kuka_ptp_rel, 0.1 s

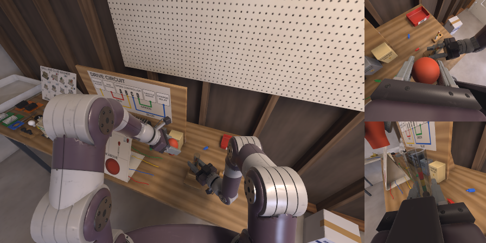R joints 0 38 65 90 -38 -91 -8, 455 -55 175, 78 61 -15, 62 -79 0, 33. L joints -3 18 16 113 72 39 52, 453 34 307, 22 -61 -76, -94 -33 0, 55. Torso joints 803. Base. Camera 26 0 882, 72 0 -70, 0 -100 0

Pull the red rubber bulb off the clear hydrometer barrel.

R: PTP_REL {A1 0.09, A2 -5.19, A3 -0.93, A4 4.44, A5 -0.10, A6 1.33, A7 1.03}
R: GRIP(0.0)
L: GRIP(45.7)
